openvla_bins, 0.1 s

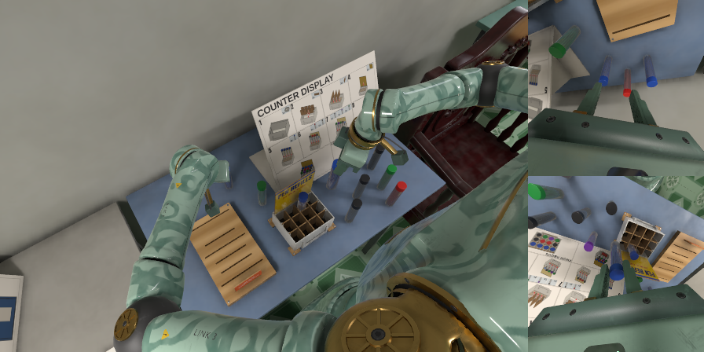R 184 -26 771, -15 44 88, -39 80 -46, 24. L -137 0 823, -2 7 100, -100 6 -3, 50. Base. Camera 893, -2 -51 -86

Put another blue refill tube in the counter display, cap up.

118 134 137 128 128 128 0 111 126 133 123 131 129 117 128 128 128
